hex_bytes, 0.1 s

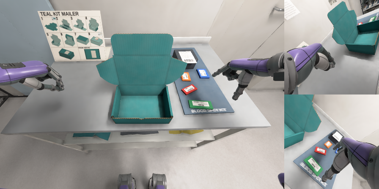R 313 297 258, 0 100 0, -23 0 97, 70, tips 15 -11 123, 15 105 124, 6 43 74, -10 41 67. L -299 286 232, 9 99 14, -56 17 -81, 0, tips 14 -46 123, 21 -51 124, 5 -47 123, -10 -43 56. Base. Head 0 54. Camera 1271, 0 81 58, 100 0 0

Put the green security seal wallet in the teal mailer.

83E8059008017FC89E76C80281E7EC8007D2803800800800800800800800800800800800800FFF800800800800800800800800800800800800800800800800800
